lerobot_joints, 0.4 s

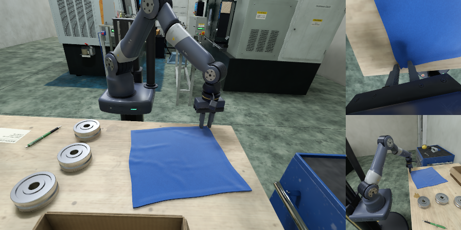R joints -53 49 71 0 60 42, 375 427 915, 0 0 -100, 19 -98 0, 25. Torso joints 516. Camera 991 264 1322, -86 3 -51, 0 100 6
{"j1.pos": -53.5, "j2.pos": 48.8, "j3.pos": 71.3, "j4.pos": 0.1, "j5.pos": 59.7, "j6.pos": 42.2, "grip.pos": 23, "t1.pos": 516.2}

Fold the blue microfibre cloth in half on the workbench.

{"j1.pos": -52.9, "j2.pos": 48.4, "j3.pos": 72.9, "j4.pos": 0.2, "j5.pos": 58.6, "j6.pos": 41.6, "grip.pos": 7, "t1.pos": 515.9}
